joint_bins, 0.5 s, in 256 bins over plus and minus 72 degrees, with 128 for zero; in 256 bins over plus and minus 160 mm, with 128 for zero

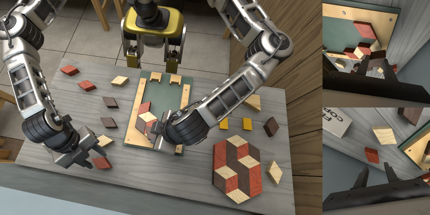R joints 86 15 -88 54 -88 65 -15, 629 -51 81, 24 31 -92, -79 61 0, 44. L joints 85 37 -84 78 -75 78 -57, 522 129 105, -4 -41 -91, 99 -11 1, 37. Torso joints 413. Base. Camera 621 176 641, -34 -8 -94, -17 98 -2

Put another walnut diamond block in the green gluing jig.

127 128 127 128 126 124 134 103 123 134 129 136 131 139 93 64 128 128 128 128
